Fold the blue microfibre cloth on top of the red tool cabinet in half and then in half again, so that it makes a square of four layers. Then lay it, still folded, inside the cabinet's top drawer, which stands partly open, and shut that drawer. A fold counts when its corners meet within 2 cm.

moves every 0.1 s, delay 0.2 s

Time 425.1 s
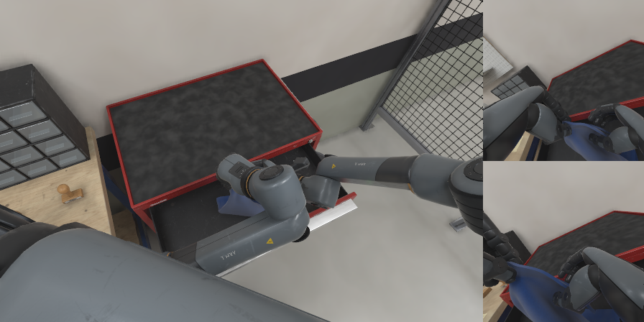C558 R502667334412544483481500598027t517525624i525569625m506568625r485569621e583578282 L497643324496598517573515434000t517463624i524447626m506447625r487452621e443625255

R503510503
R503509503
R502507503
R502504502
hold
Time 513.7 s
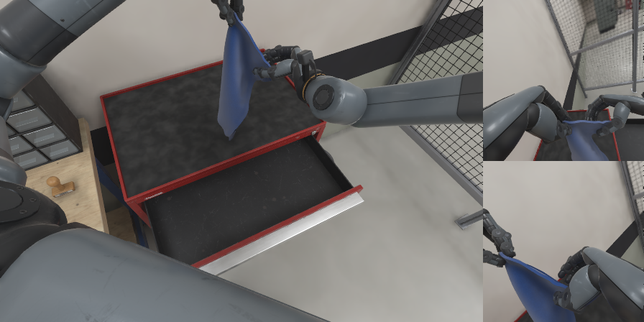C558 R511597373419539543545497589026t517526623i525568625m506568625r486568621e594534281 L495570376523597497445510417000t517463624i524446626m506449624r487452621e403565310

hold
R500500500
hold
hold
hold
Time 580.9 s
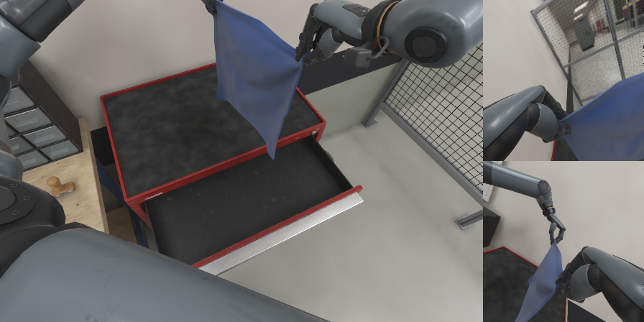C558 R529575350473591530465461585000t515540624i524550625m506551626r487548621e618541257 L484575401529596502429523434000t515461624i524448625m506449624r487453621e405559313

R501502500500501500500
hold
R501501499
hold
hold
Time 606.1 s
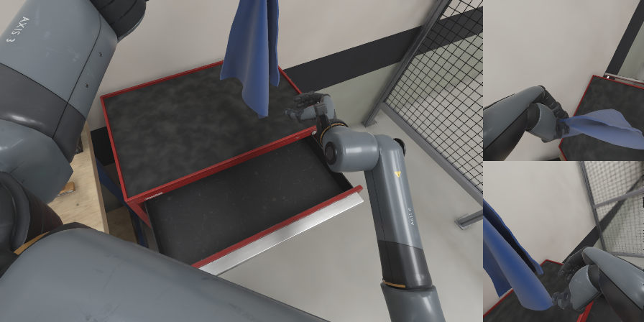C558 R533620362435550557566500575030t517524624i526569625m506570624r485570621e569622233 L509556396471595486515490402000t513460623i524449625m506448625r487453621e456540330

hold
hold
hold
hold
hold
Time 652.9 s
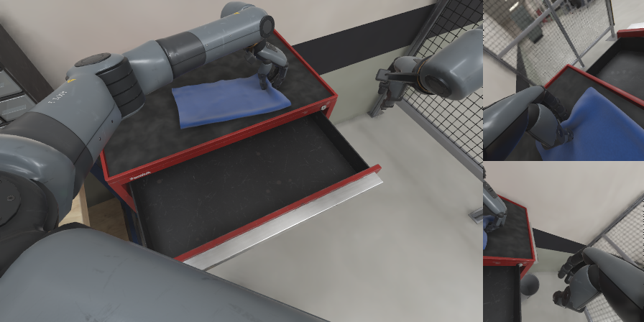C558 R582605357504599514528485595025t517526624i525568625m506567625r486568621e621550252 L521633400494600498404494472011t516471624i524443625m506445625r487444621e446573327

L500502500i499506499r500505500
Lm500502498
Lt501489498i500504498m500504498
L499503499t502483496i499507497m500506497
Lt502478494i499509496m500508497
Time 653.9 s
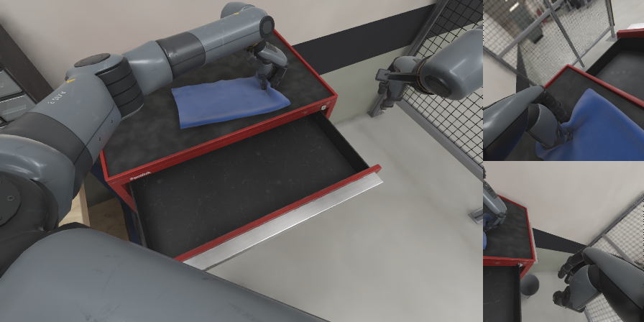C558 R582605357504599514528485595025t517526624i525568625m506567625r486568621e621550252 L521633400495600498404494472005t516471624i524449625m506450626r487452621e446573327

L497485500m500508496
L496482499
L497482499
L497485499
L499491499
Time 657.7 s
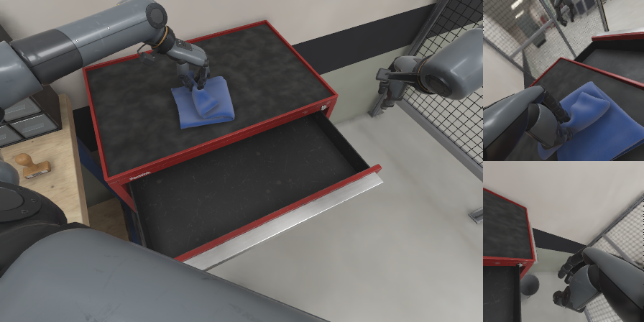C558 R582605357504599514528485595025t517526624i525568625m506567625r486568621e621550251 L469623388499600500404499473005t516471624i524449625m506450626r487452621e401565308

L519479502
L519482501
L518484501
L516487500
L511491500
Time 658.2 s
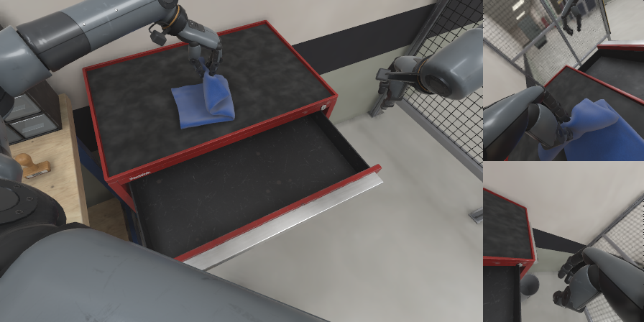C558 R582605357504599514528485595025t517526624i525568625m506567625r486568621e621550251 L479612389500600500404500473005t516471624i524449625m506450626r487452621e404563311

L500500498
L489509496
L483515495
L480518495
L480520494e489499490
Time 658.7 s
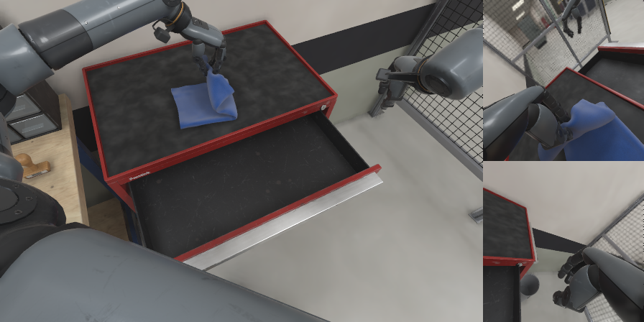C558 R582605357504599514528485595025t517526624i525568625m506567625r486568621e621550251 L479612388500600500404500473005t516471624i524449625m506450626r487452621e404563312

L482521494
L485521496
L487520496
L490516497
L492511498
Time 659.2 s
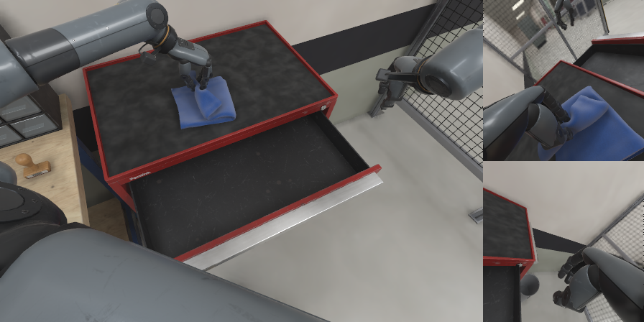C558 R582605357504599514528485595025t517526624i525568625m506567625r486568621e621550251 L470623385500600500404500473005t516471624i524449625m506450626r487452621e399564307

L496506499
hold
hold
hold
hold
hold
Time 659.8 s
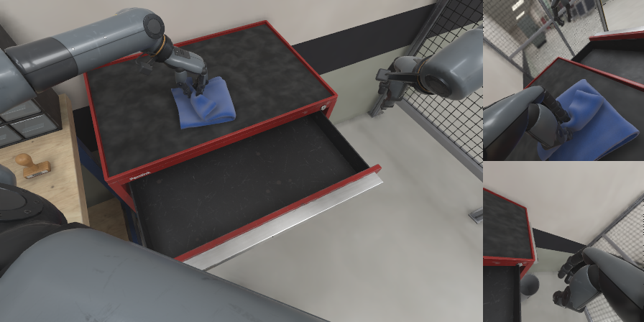C558 R582605357504599514528485595025t517526624i525568625m506567625r486568621e621550251 L467627385500600500404500473005t516471624i524449625m506450626r487452621e398565305

hold
Lt502486496i500504498m500502498r500495500
Lt501500499i501487501m500489499r499487501
Lt501512500i502477501m500479500r498477501
Lt501515500i502476500m500478499r498476500
Lt500514500i502482499m500485499
Lt500506500i501492499m500490499r499491499
hold
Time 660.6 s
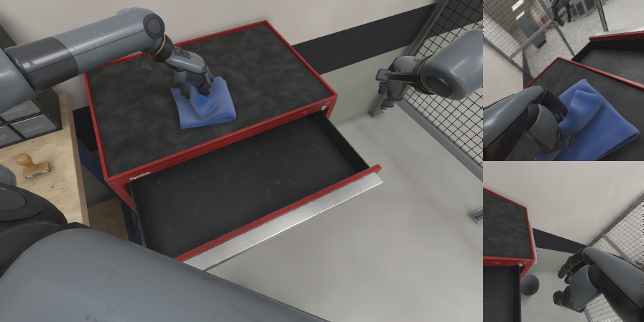C558 R582605357504599514528485595025t517526624i525568625m506567625r486568621e621550251 L467627385500600500404500473037t517481624i526426626m506429625r485428622e398565305

Li500501500m500497500
Li500501500
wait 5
L498499499
L496499498
L493499498
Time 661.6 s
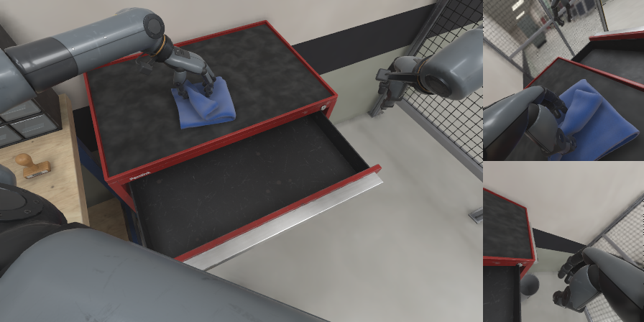C558 R582605357504599514528485595025t517526624i525568625m506567625r486568621e621550251 L467627385500600500404500473046t517485624i526422625m506422625r485422621e398565305

L491498497
L489498496
L487499495
L485499495
L486499495
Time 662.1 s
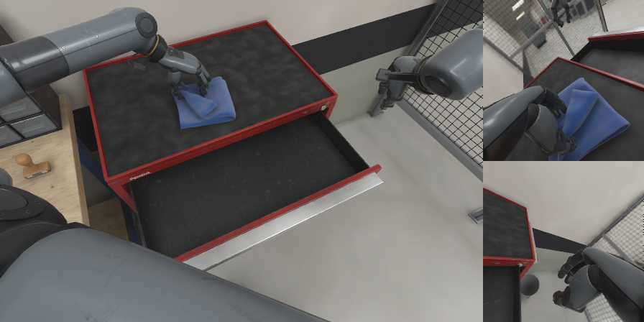C558 R582605357504599514528485595025t517526624i525568625m506567625r486568621e621550251 L463627383500600500404500473046t517485624i526422625m506422625r485422621e396564303

L486500495
L486500495
L486499495
L487498495
L489497496
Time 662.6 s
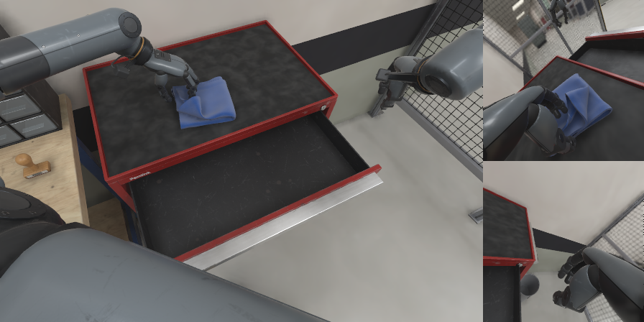C558 R582605357504599514528485595025t517526624i525568625m506567625r486568621e621550251 L455626381500600500404500473046t517485624i526422625m506422625r485422621e392560299

L492495497
L495490498
L498485499
L501481501
L503479502e500489501
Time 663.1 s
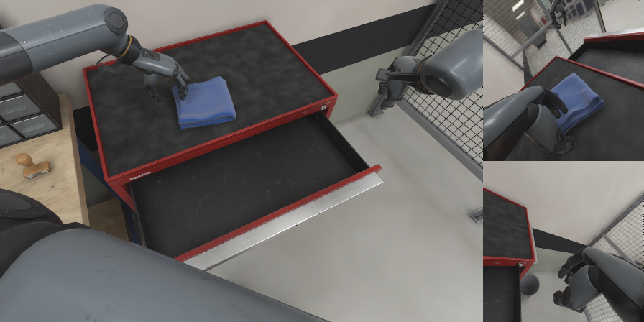C558 R582605357504599514528485595025t517526624i525568625m506567625r486568621e621550251 L450624379500600500404500473046t517485624i526422625m506422625r485422621e390557296

L503485501
hold
hold
hold
L494502508500495500500t500503500i500497500m500497500r500497500
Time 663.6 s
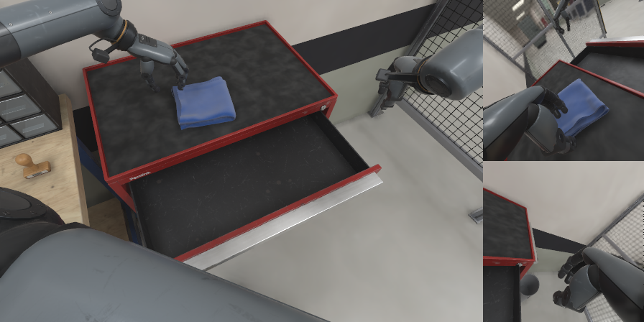C558 R582605357504599514528485595025t517526624i525568625m506567625r486568621e621550251 L451616379500600500404500473046t517485624i526422625m506422625r485422621e390553296

L489504516500489500500
L486505522500486500500
L484505524500486501500
L483505525501485501500
L484505525501484500500
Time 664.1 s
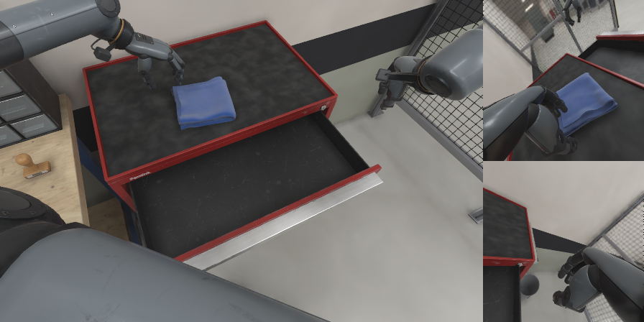C558 R582605357504599514528485595025t517526624i525568625m506567625r486568621e621550251 L447617385500600499408500460051t517487624i527420625m506419625r484420621e390554297

L485505524501485500500
L486504522501487500500
L488503518501489500500
L491503513500492501500
L495501507500495501500
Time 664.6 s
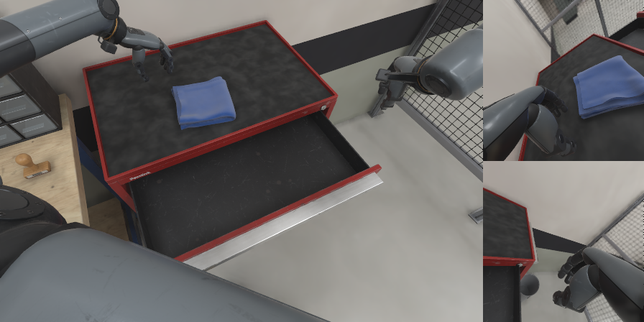C558 R582605357504599514528485595025t517526624i525568625m506567625r486568621e621550251 L438620398500600500423500436052t517487624i527419625m506419625r484419621e393558301

L499500502
hold
hold
L503499499500493500500t500505500i501495500m500495500r499494500
L506499498499485501500t500506500i501494500m500494500
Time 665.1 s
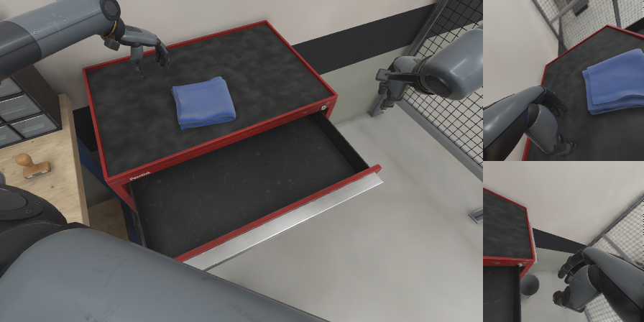C558 R582605357504599514528485595025t517526624i525568625m506567625r486568621e621550251 L436621402500600500428500430052t517487624i527419625m506419625r484419621e394559302

L508498497499482501500
L509497497499482500500
L508498497499483500500
L508499497499483501500r500499500e499495499
L508498497499482501500
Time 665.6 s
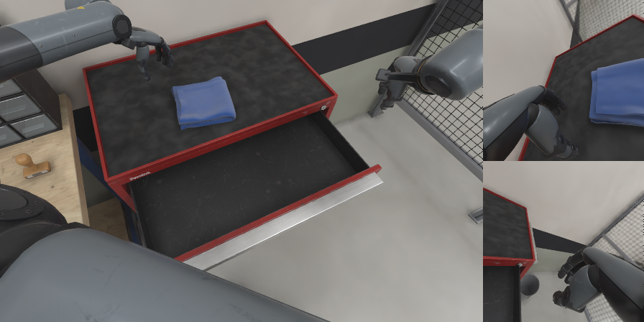C558 R582605357504599514528485595025t517526624i525568625m506567625r486568621e621550251 L439620401499600498448498415063t517493624i527414625m506413625r484414621e393556300

L508498498499482500500
L508498498499482500500
L508498497499482501500
L508499497499482501500
L508500498499482500500
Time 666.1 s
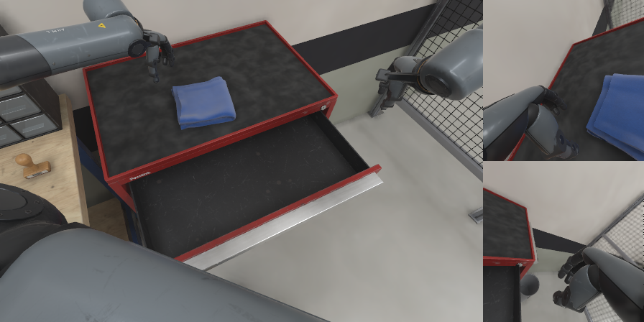C558 R582605357504599514528485595025t517526624i525568625m506567625r486568621e621550251 L443619400499600495479495402064t517493624i527414625m506413625r484413621e393556301

L508502498499482500500
L507504498498483500500
L506505498498483500500
L506506498498482500500
L506506497498482499500
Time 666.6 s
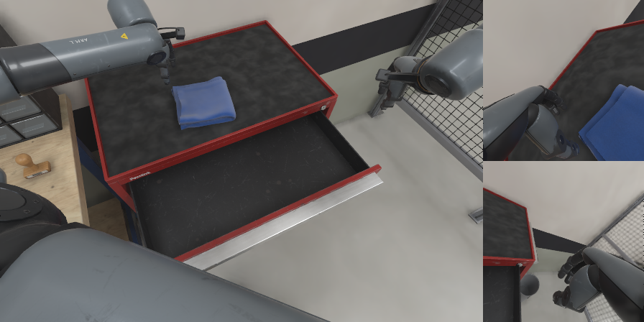C558 R582605357504599514528485595025t517526624i525568625m506567625r486568621e621550251 L447620398501600492513492401064t517493624i527414625m506413625r484413621e396560304

L506506497499483499500
L507506497499483500500e511507509
L506506498498482500500e512505510
L506506498498482499500e513507510
L506506498498484499500e512509508
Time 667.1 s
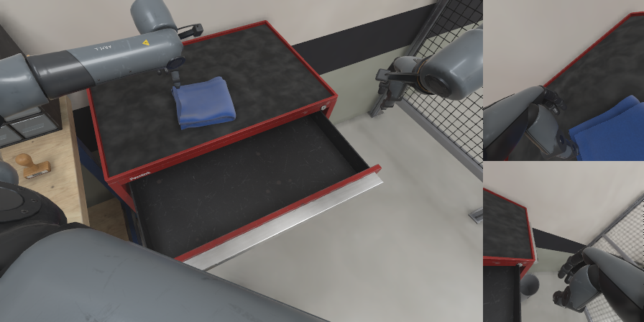C558 R582605357504599514528485595025t517526624i525568625m506567625r486568621e621550251 L451623397505599491545489411064t517493624i527414625m506413625r484413621e401566308

L504503498499490500500
hold
L500500499
hold
hold
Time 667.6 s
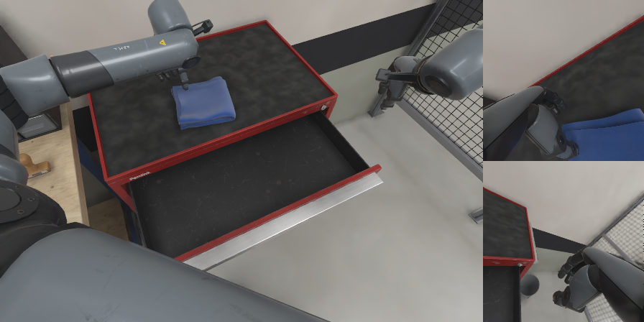C558 R582605357504599514528485595025t517526624i525568625m506567625r486568621e621550251 L453625396509599490564487424064t517493624i527414625m506413625r484413621e405568311

hold
L500502500
L500507500
L501511500
L501512500
L500511500
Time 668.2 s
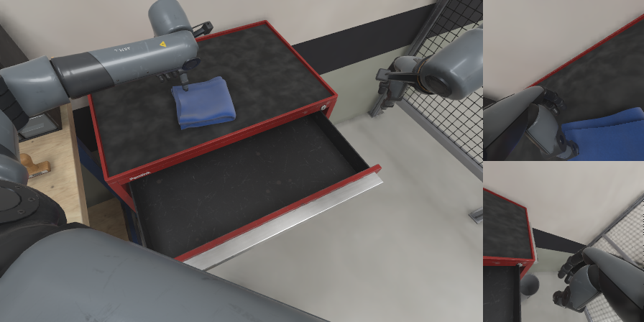C558 R582605357504599514528485595025t517526624i525568625m506567625r486568621e621550251 L453627396509599489563486424064t517493624i527414625m506413625r484413621e406569311

L500510500
L501509500
L501506500
L500505499
hold
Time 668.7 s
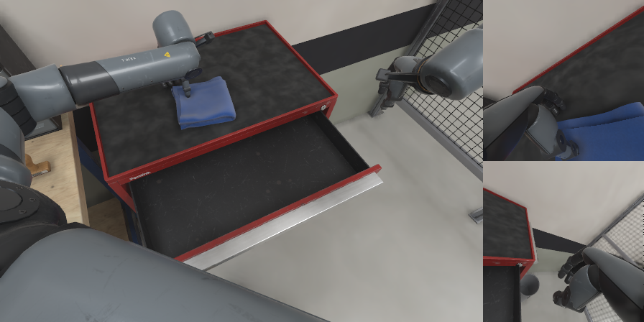C558 R582605357504599514528485595025t517526624i525568625m506567625r486568621e621550251 L453632396509599490563487424064t516494624i527414625m506413625r484413621e407572311

hold
L500504500t501500500i500499500
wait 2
L500504499t501495500i500505500m500505500r500504500
L500504499501500502500t500495500
L500504499502500502500m500505500r500505500
L500503499t500495500i500505500m500505500r500505500
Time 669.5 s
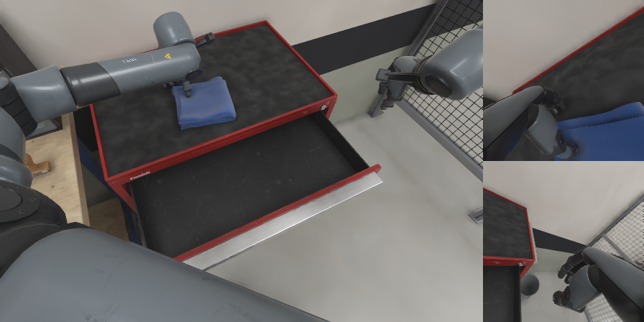C558 R582605357504599514528485595025t517526624i525568625m506567625r486568621e621550252 L453632397509599490563487424063t516493624i527414625m506414624r484413621e407572312

Lt501495500i500505500m500505500r500505500
Lt501495500i500505500m500505500r500505500
Lt501495500i500505500m500505500r500505500
L499503501499500500500t501494500i500505500m500505500r500505500
Li500505500m500505500r500506500
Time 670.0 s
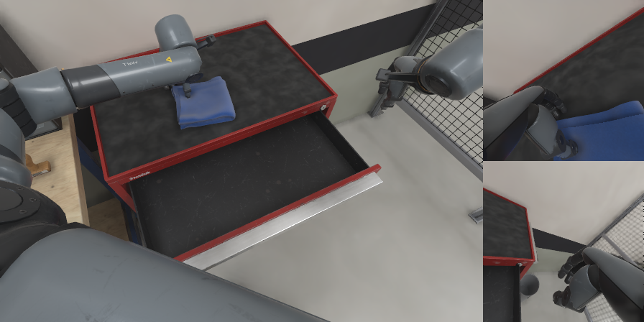C558 R582605357504599514528485595025t517526624i525568625m506567625r486568621e621550252 L454633396507599492564489424053t516491623i526422625m506422625r485421621e407572311

Lt501494500i500505500m500505500r501506500
L499502500499500500500t501494500i500505500m500505500r501506500
L498503500t501493500i500505500m500505500r501506500
L498503501499500499500i500505500m500505500r501506500
L499503500499500499500t500493500i500505500m500505500r501506500
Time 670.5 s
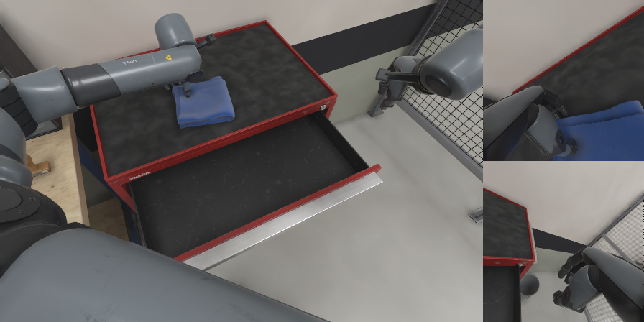C558 R582605357504599514528485595025t517526624i525568625m506567625r486568621e621550252 L454633396508599490563487424042t516489623i526430625m506430625r485430621e407572312

L498503500498500499500t500498500i500505500m500505500r501506500
L498503501498500499500i500505500m500505500r501506500
L498503501498500499500i499505500m500505500r501506500
L499503500498500499500i499505500m500505500r501506499
L499503500498500499500i499506500m500505500r501506499
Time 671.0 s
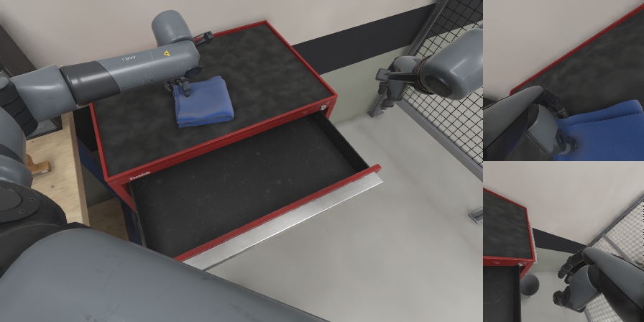C558 R582605357504599514528485595025t517526624i525568625m506567625r486568621e621550252 L453633396511599487563483424033t517487623i525437625m506437625r486439621e407572312

L499503499498500499500i499506500m500505500r501506500
Li499506500m500505500
L499503500i499506500m500506500r500505500
Li499506499m500506500r500505500
Li500506498m500506499
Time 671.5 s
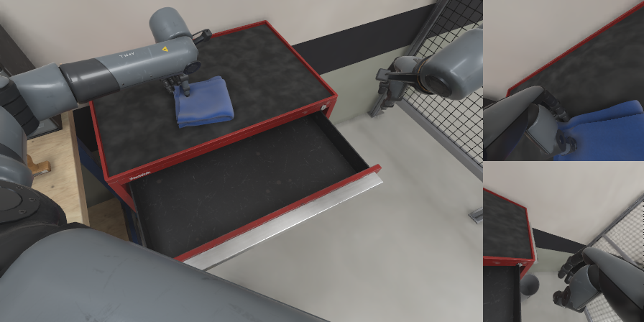C558 R582605357504599514528485595025t517526624i525568625m506567625r486568621e621550251 L454633396513598484562480424025t517487623i524445625m506445625r487448621e407572312

Lt501489500m500502499
Lt501480498i499507498m500503498
Lt502472495i499510496m500504497
L499503499t502472494i499512495m500506497
Lt503476494m500507497
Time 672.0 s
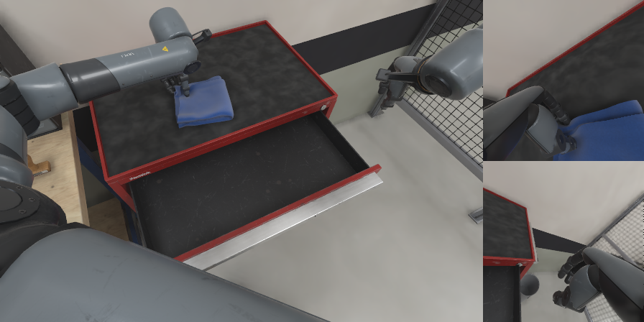C558 R582605357504599514528485595025t517526624i525568625m506567625r486568621e621550251 L454633397513598484562480424016t516483624i524452624m506451624r487453621e407572312

Lm500507498
Lt503476494
hold
Lt503475494m500506497
L499502500
L499501500
L499499499t503475493
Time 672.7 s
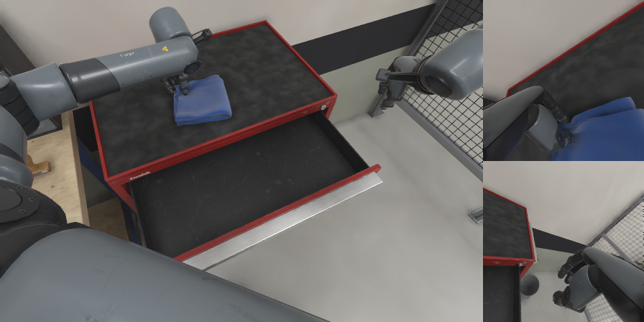C558 R582605357504599514528485595025t517526624i525568625m506567625r486568621e621550252 L454633397513598484562480424007t516477623i523454623m506453624r487453621e407572312

L499496499
L499494499
L500492500
L500491500
L501490499
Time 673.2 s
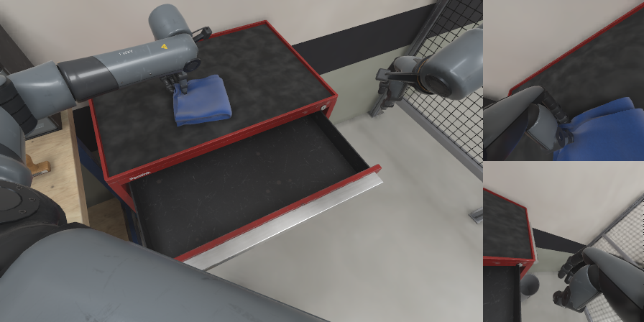C558 R582605357504599514528485595025t517526624i525568625m506567625r486568621e621550251 L454631396513598484562480425006t516476624i523454623m506452625r487453621e407571311

L501490499
L501491499
L500495500
hold
hold
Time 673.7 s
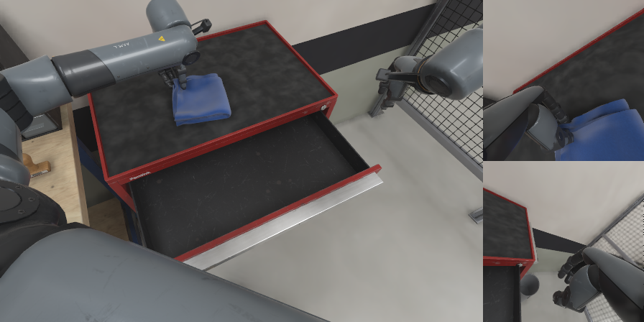C558 R582605357504599514528485595025t517526624i525568625m506567625r486568621e621550251 L454626395513598484562480424006t516476624i523454623m506452625r487453621e406569312

hold
L500499500
L502493499498500502500
L504487498497500504500
L506484498496501506500
L508484498496501507500
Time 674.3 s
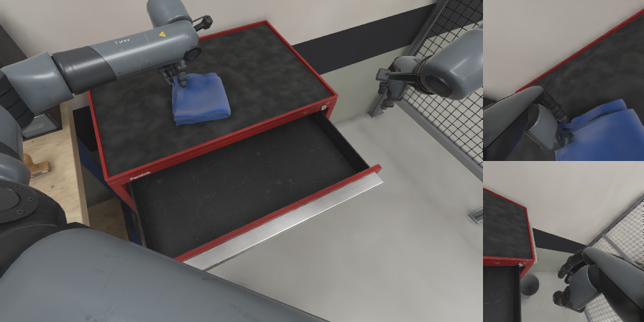C558 R582605357504599514528485595025t517526624i525568625m506567625r486568621e621550251 L454624395511598483563480425006t516476624i523454623m506452625r487453621e407569312

L509484497496501507500
L509485496496501506500
L509487496496502505500
L507489497497501505500
L504493498
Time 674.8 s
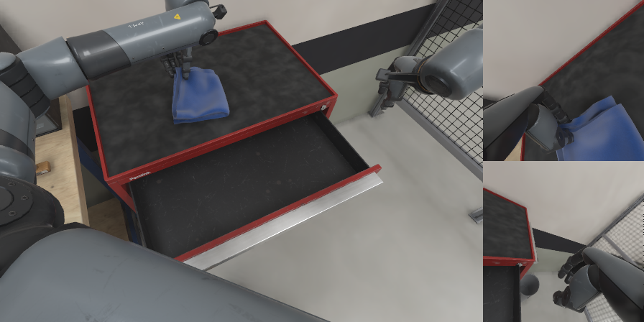C558 R582605357504599514528485595025t517526624i525568625m506567625r486568621e621550251 L458616393499597476563482425006t516476624i523454623m506452625r487453621e413567317

L501498499499500501500
hold
hold
L500499500
hold
R501499500
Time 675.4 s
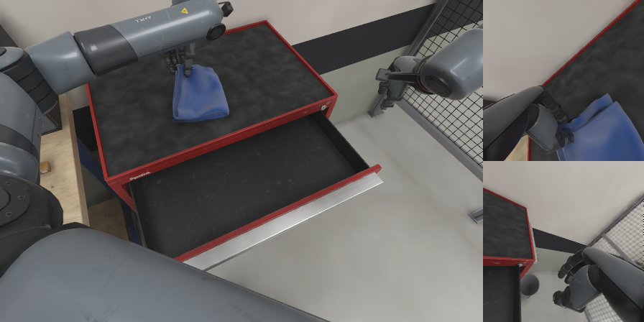C558 R582605357504599514528485595025t517526624i525568625m506567625r486568621e621550251 L459613393495596473564482425006t516476624i523454623m506452625r487453621e416566319

R500495500e500495501 L500495500e499492500
R500489500e500489501 L500489500e499486500
R500484499e500484500 L500483499e499483499
R500479499e500480500 L500480498e499481499
R500474499e500478500 L500474499e499478500
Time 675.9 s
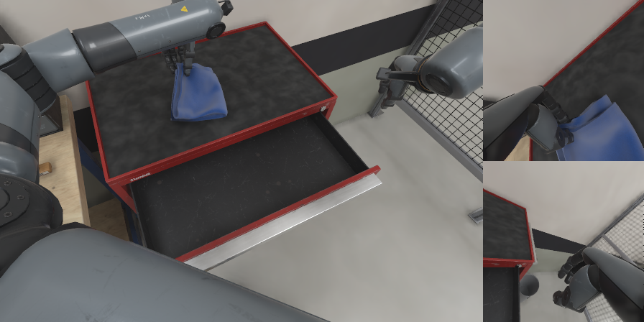C558 R582605357504599514528485595025t517526624i525568625m506567625r486568621e621550251 L459613393495596473564482425006t516476624i523454623m506452625r487453621e415565319

R500478500e500481500 L500478500e500481500
R500481500e500482501 L500481500e500482500
R500483500e500482501 L500483500e500483500
R500484500e500483501 L500484501e500483500
R500484500e500484501 L500484500e500484500
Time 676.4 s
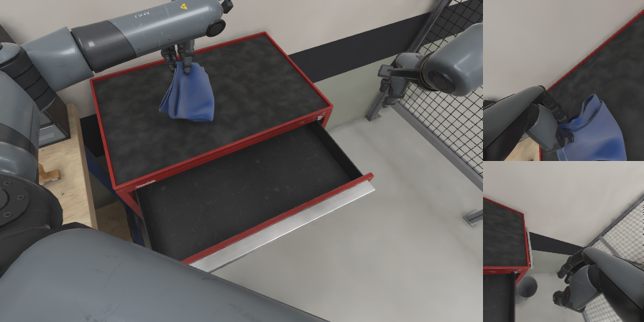C558 R583603357504599514528485595025t517526624i525568625m506567625r486568621e621549251 L460611393495596473564482425006t516476624i523454623m506452625r487453621e415565319

R500485499e500485501 L500484499e500485499
R500481499e500482500 L500480500e500481499
R499479500e500479501 L500479500e500478500
R500478500e500479501 L500479500e499479499
R500480500e500480500 L500480499e499480499
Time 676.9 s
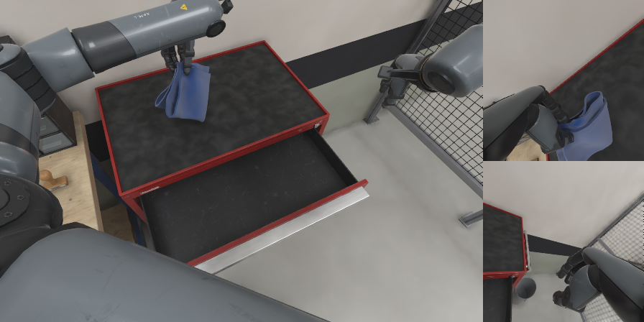C558 R583604357504599514528486595025t517526624i525568625m506567625r486568621e621549251 L459612393495596473564482425006t516476624i523454623m506452625r487453621e415565319

R500479500e500479500 L500479500e500479500
R500480499e500480501 L500480500e500480500
R500481499e500481500 L500481500e500482500
R500483500e500483501 L500483499e499483499
R500483500e500483501 L500483500e499482499
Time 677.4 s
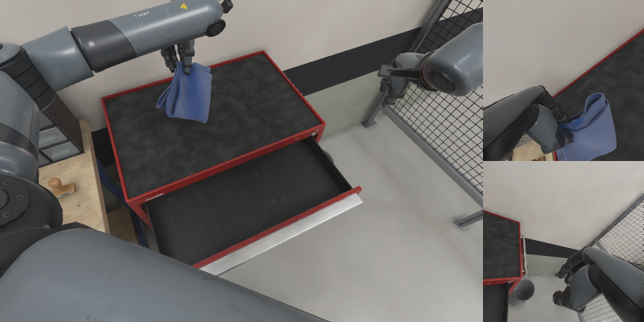C558 R582603357504599514528485595025t517526624i525568625m506567625r486568621e621549251 L460611393495596473564482425006t516476624i523454623m506452625r487453621e415565319

R500486500e500484501 L500486500e500483499
R500491500e500487501 L500490500e500487499
hold
hold
hold
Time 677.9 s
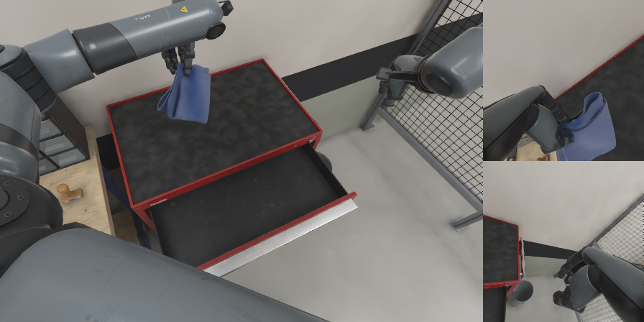C558 R582605357504599514528485595025t517526624i525568625m506567625r486568621e621550251 L460613393495596473564482425006t516476624i523454623m506452625r487453621e415565319

hold
hold
hold
R500499499
hold
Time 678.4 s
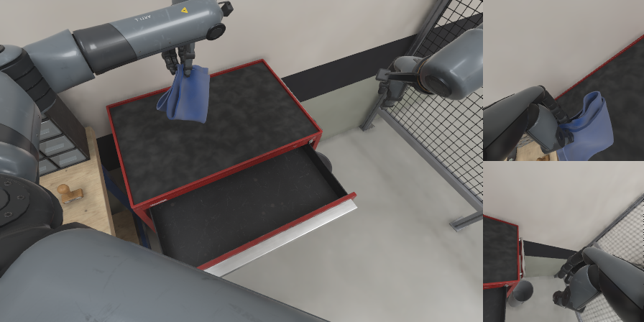C558 R582605357504599514528485595025t517526624i525568625m506567625r486568621e621550251 L460613393495596473564482425006t516476624i523454623m506452625r487453621e415565319

hold
hold
hold
hold
hold
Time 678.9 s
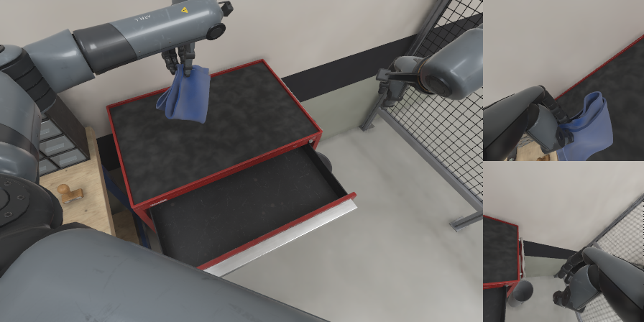C558 R583605357504599514528485595025t517526624i525568625m506567625r486568621e621550251 L460613393495596473564482425006t516476624i523454623m506452625r487453621e415565319

hold
hold
hold
hold
hold
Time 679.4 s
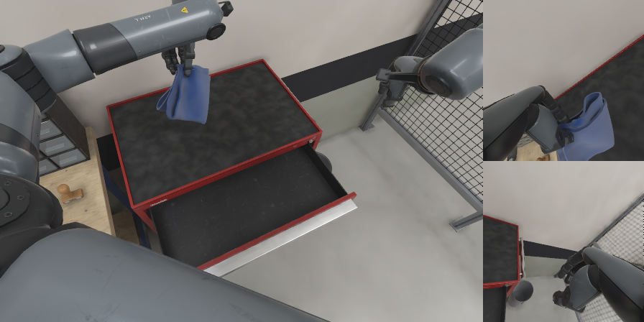C558 R583605357504599514528485595025t517526624i525568625m506567625r486568621e621550251 L460613393495596473564482425006t516476624i523454623m506452625r487453621e415565319

hold
hold
hold
hold
hold
